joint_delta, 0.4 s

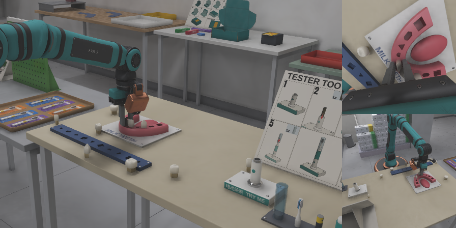R joints -23 16 91 0 72 112, 754 290 849, 0 0 -100, 100 1 0, 21. Camera 93 -993 1404, 52 78 -34, 84 -54 2

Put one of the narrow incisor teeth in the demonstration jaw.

R499495478500527501500
